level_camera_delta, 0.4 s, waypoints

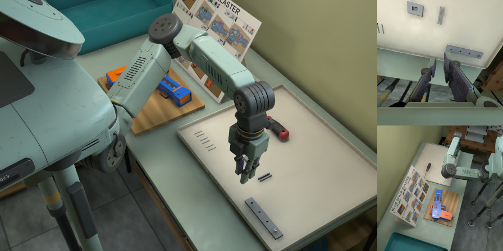R 118 890 718, -3 100 -1, 67 1 -75, 17. Base. Camera 1004, -2 71 71, 100 3 0

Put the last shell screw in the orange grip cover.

R571525400502495496500 B500500500
